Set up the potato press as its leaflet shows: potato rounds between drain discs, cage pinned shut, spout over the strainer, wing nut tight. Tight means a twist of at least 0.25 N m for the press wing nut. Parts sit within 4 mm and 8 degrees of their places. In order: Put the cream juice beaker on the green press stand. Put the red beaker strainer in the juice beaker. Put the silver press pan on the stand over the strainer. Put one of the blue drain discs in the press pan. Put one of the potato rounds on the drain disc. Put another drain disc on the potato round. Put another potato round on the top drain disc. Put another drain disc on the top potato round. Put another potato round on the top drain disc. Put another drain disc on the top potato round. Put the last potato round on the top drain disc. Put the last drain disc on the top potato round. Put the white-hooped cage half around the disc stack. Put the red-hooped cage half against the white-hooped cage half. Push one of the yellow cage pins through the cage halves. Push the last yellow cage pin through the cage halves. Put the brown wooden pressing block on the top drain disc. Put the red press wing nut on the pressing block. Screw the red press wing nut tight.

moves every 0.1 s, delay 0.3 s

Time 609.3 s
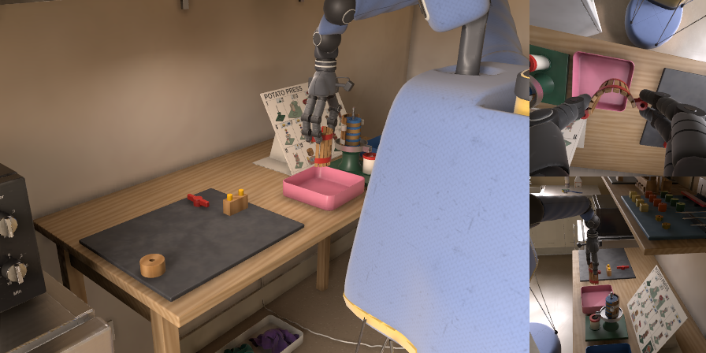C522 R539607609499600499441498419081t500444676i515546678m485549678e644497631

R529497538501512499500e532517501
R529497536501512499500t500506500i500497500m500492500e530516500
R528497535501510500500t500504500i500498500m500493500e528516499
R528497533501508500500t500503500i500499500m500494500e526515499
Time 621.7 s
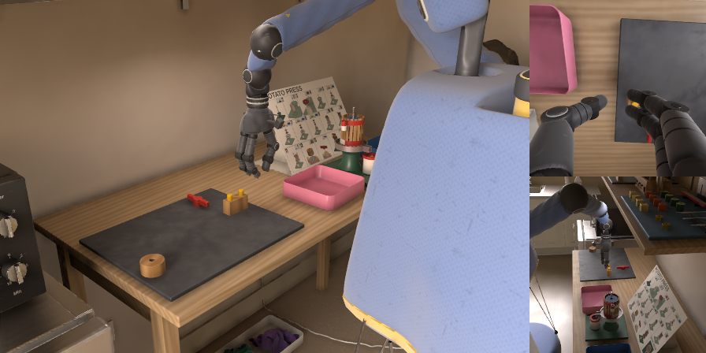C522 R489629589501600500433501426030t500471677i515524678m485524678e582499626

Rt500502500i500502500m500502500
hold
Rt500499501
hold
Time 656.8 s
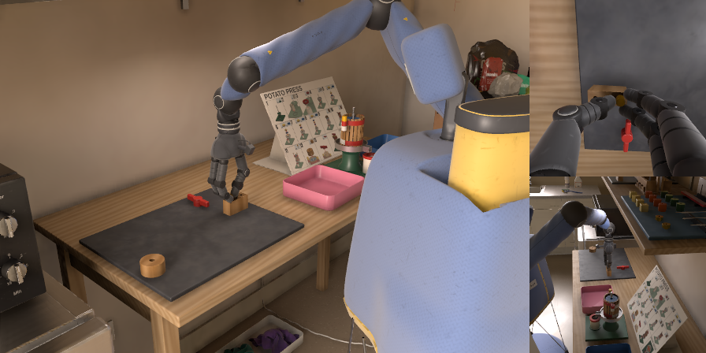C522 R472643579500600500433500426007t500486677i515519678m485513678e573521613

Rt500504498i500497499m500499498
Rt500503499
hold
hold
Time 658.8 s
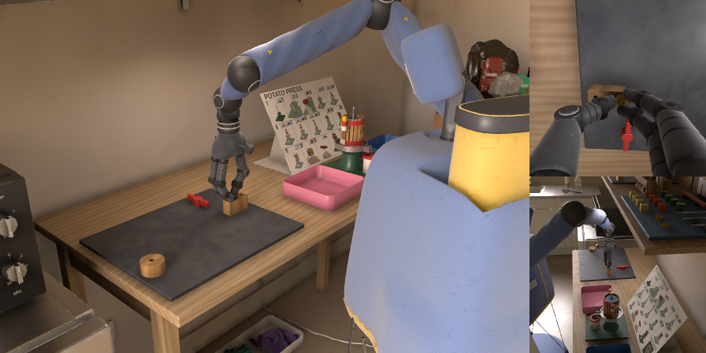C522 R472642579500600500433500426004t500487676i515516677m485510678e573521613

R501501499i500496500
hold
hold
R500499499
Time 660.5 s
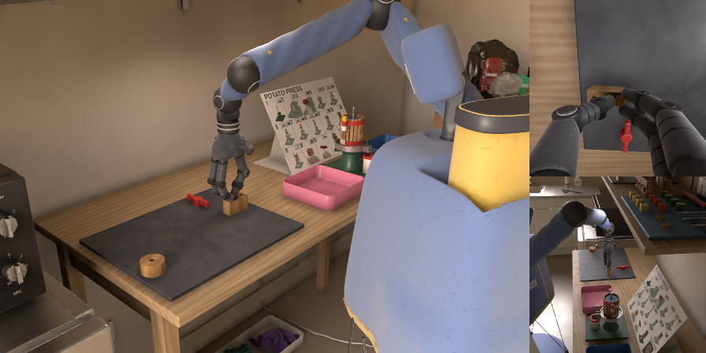C522 R471643579500600500433500426007t500485677i515515677m485512678e573521613

Rt500507497i500497498m500495498
hold
Ri500497499
hold
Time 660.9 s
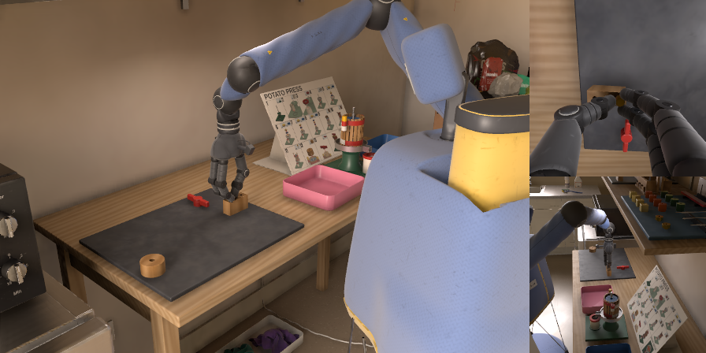C522 R471643579500600500433500426003t500486677i515513678m485510678e573521613

hold
R500498499
R500497499
R500495499
R500493499
R500492499
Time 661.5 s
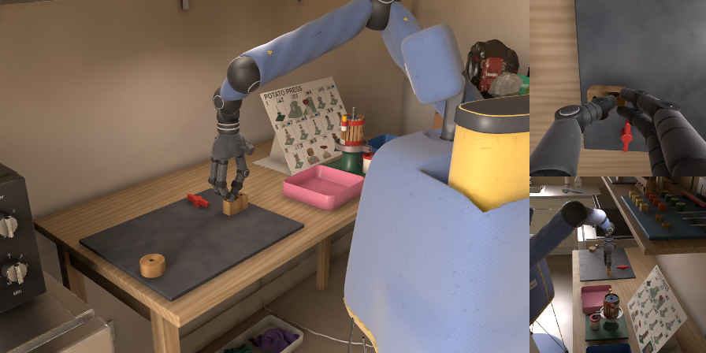C522 R472643579500600500433500426002t500487677i515512678m485509678e573521613

R501492499
hold
R501497499
hold
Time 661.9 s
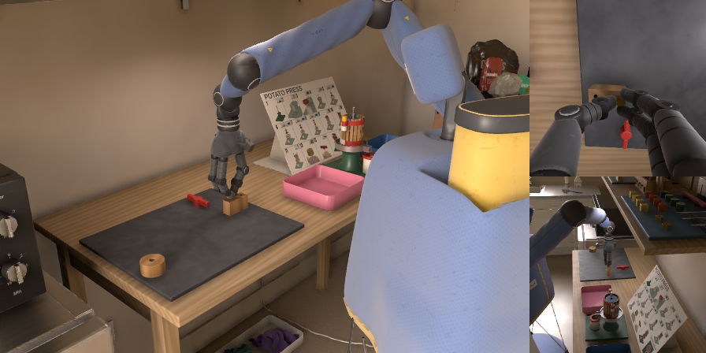C522 R471640579500600500433500426001t500487677i515512678m485509678e574520613

hold
hold
R500496500
R500492500
R500489499e503494495
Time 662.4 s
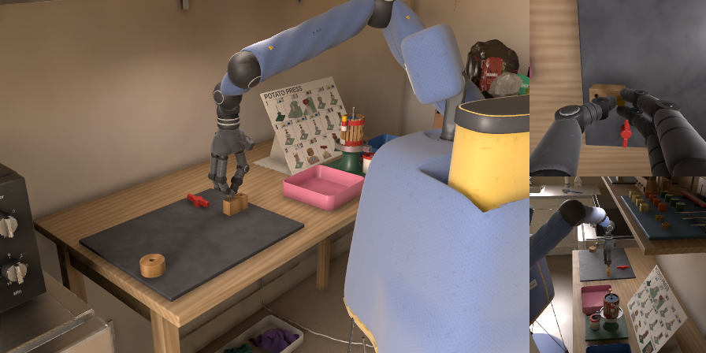C522 R472640579500600500433500426001t500487676i515512678m485509678e574520612

R500489499
R500489499
R501489499
R501490500
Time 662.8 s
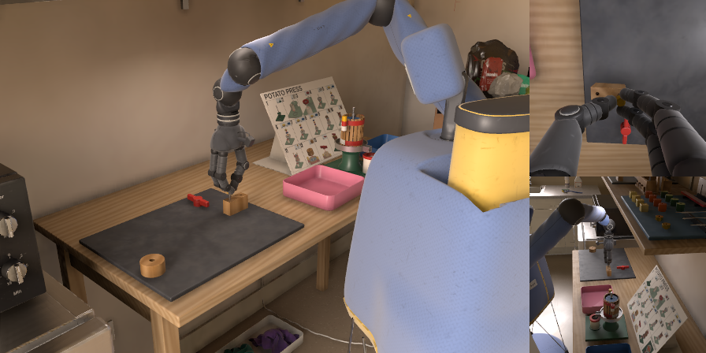C522 R471637579500600500433500426001t500488676i515512678m485509678e575519611

R500490499
R499490499
R500490499
R501491499
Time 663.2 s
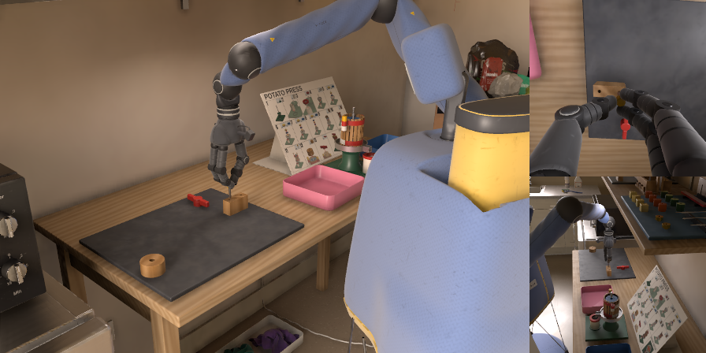C522 R472633579500600500433500426001t500488676i515512678m485509678e577516610

R501491499
hold
R500497499
hold
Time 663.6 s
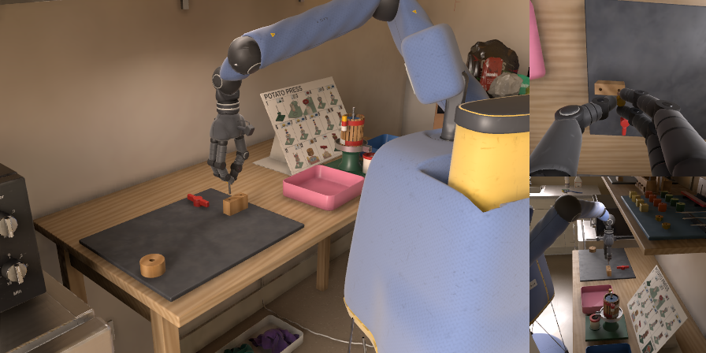C522 R472629579500600500433500426001t500488676i515512678m485509678e578515609

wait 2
R508497503
R516495507
R526493512e524493513
R533493515e531492515
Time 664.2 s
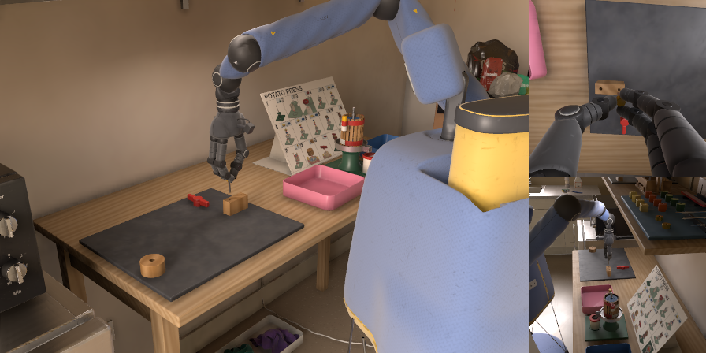C522 R472628579500600500433500426001t500488676i515512678m485509678e578514608

R539491519e538491518
R544490522e542492520
R545490523e544493519
R544491524e544494517
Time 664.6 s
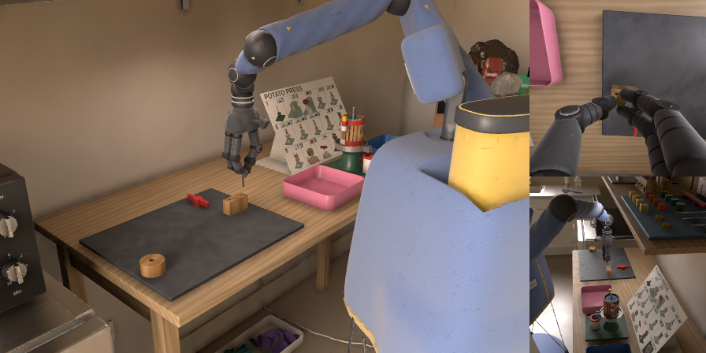C522 R483626585500600500433500426001t500488676i515512678m485509678e587512613

R543490524e544494514
R542487524e544493511
R541484524e544493508
R541481524e545493505
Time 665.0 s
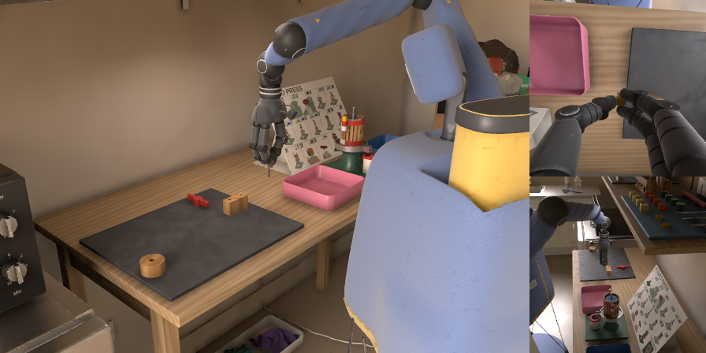C522 R501622595499600500433499426001t500488676i515512678m485509678e606509621

R540479524e544493501
R539477524e545493498
R539477524e544493496
R540478525e543494495
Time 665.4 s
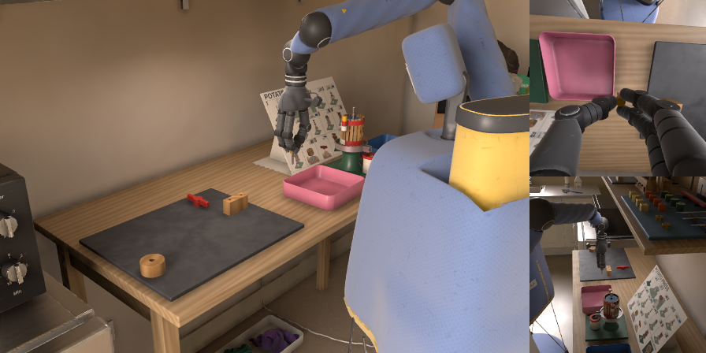C522 R519616606499600500433499426000t500488676i515512678m485509678e626506626

R539480525e541495494
R538481525e539496493
R538484526e538498494
R538486528e537500494
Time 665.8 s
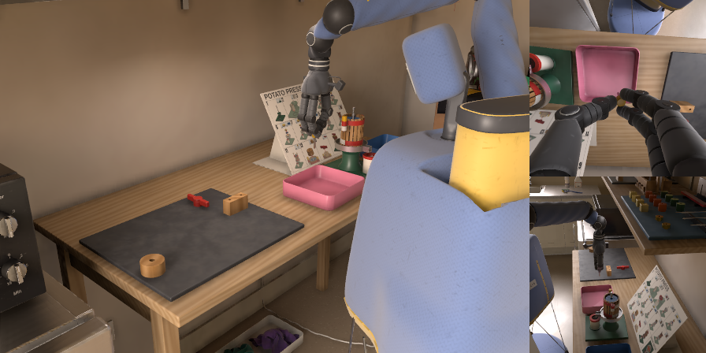C522 R536607617499600499433499426000t500488676i515512678m485509678e646503625

R539490531e535501495
R538492533e532502495
R537493533e530503496
R537493532e528503495
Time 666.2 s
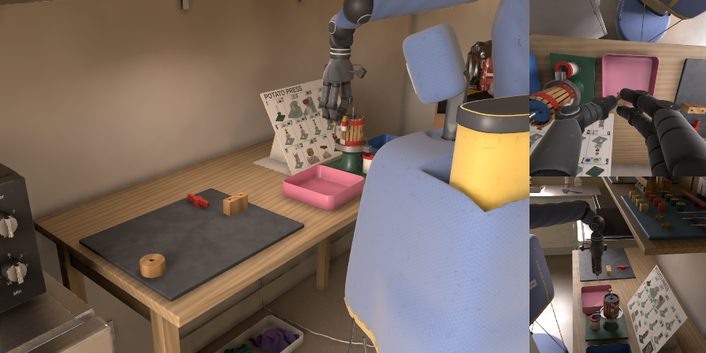C522 R552601629499600499433499426000t500488676i515512678m485509678e663503623

R537491533e527503494
R536491534e525504494
R535493536500501500500e524506498
R532495537498500501500e523508501
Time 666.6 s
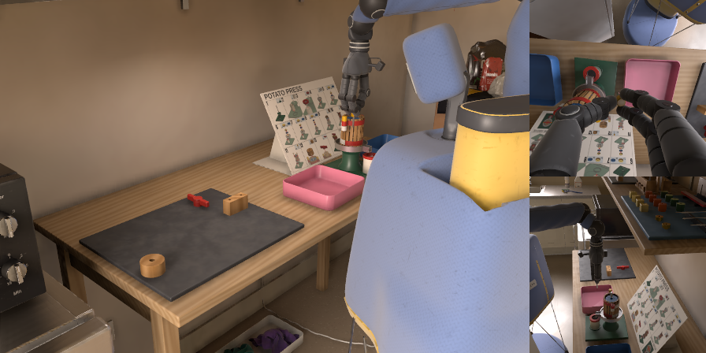C522 R568599643499600499433499426000t500488676i515512678m485509678e677504621

R526497538498500502500e516509504
R519499536498500501500e508508506
R510498529e499504506
R502497522e494500504
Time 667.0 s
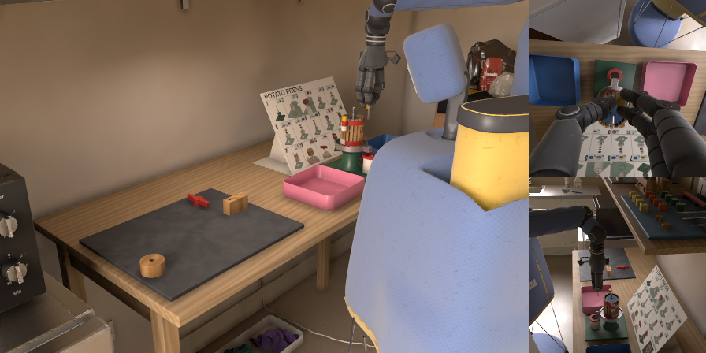C522 R582597658497600496433496426000t500488676i515512678m485509678e688507620

R499497511
R499498503
R499498499501500500500
hold
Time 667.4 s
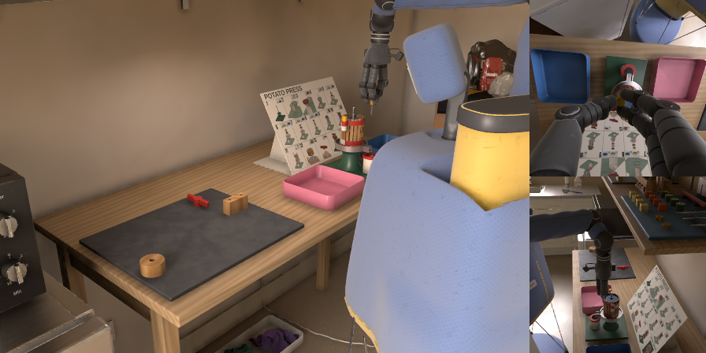C522 R586596670496600495433494426000t500488676i515512678m485509678e689509622

hold
Re498493492
R499499498e495486482
Re493482477
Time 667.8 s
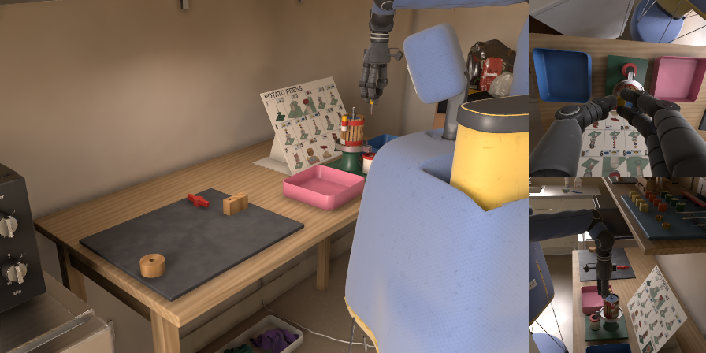C522 R586596671496600495433494426000t500488676i515512678m485509678e688508622

Re493483478
Re492484478
Re495490484
hold
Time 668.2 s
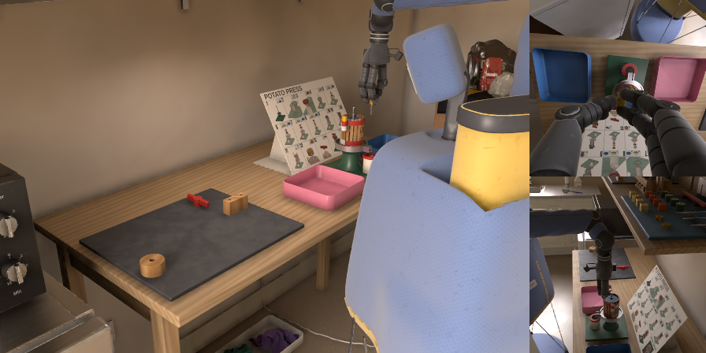C522 R586596670497600495433494426000t500488676i515512678m485509678e686503616

hold
hold
R496499502
R492498506e495505513
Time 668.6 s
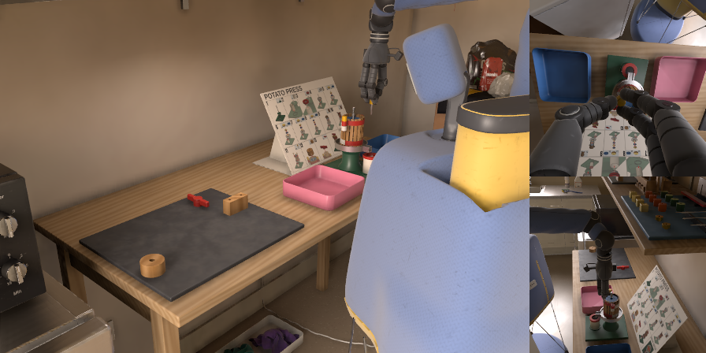C522 R586596670497600495433494426000t500488676i515512678m485509678e683498609

R487498510e492510521
R484499512e491512525
R485499510e490511522
R488498508501500500500e492509517
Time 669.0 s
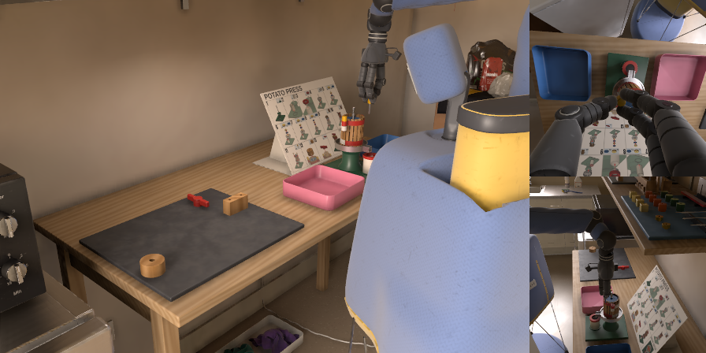C522 R584596672496600495433494426000t500488676i515512678m485509678e682499611

R494499503
hold
hold
hold
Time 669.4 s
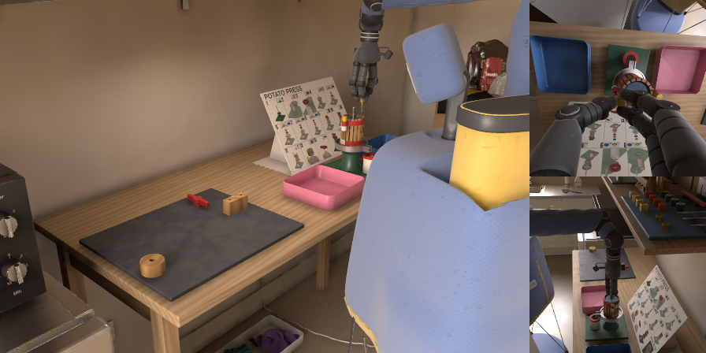C522 R578596677496600496433494426000t500488676i515512678m485509678e678503619

hold
hold
R499498499
R498498498
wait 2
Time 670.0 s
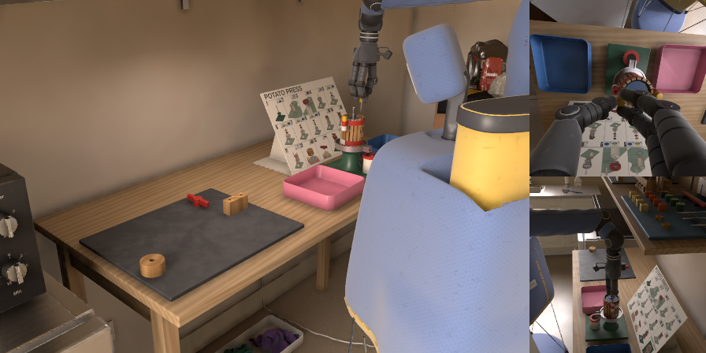C522 R578596677496600496433495426000t500488676i515512678m485509678e678503619

hold
R501499501
R502499503
R502500502499500500500
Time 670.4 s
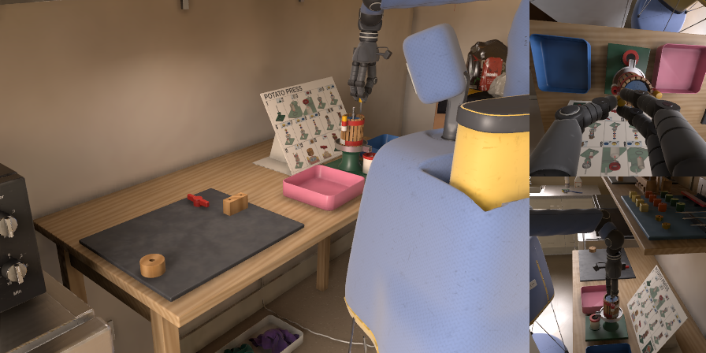C522 R578596677496600496433495426000t500488676i515512678m485509678e678503619

R500502500
hold
hold
hold
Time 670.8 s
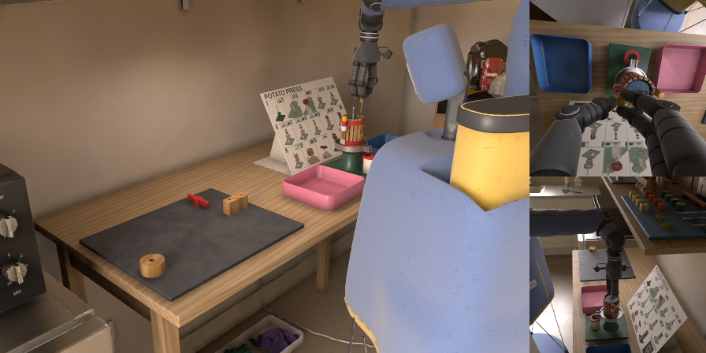C522 R579596678496600495433494426000t500488676i515512678m485509678e678503620

hold
hold
R501499499
R502499500
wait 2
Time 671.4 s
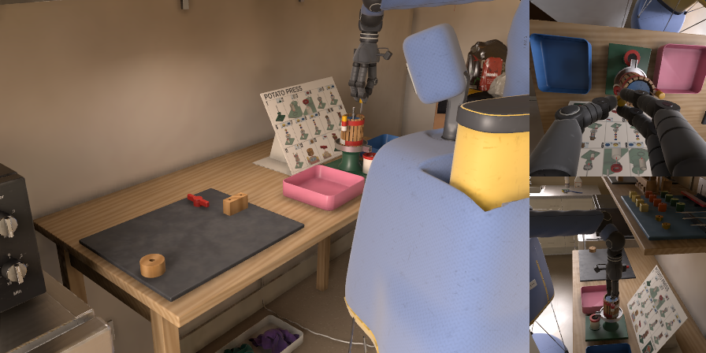C522 R579597678496600495433494426000t500488676i515512678m485509678e677504620

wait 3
R499500498
R499502498
R499503499500500499500
R499503499
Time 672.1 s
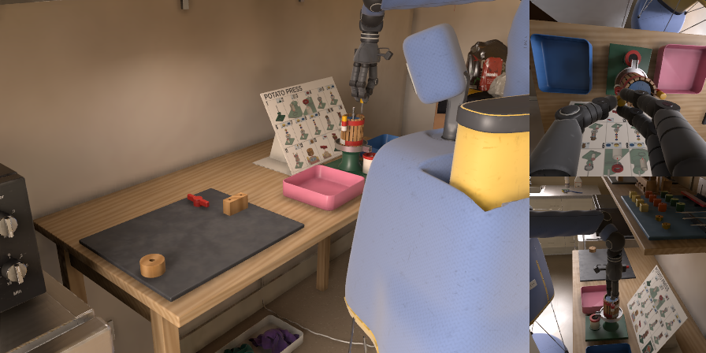C522 R579597679496600495433494426000t500488676i515512678m485509678e678504620

R499503498
R500503498
R500502499
R500502499
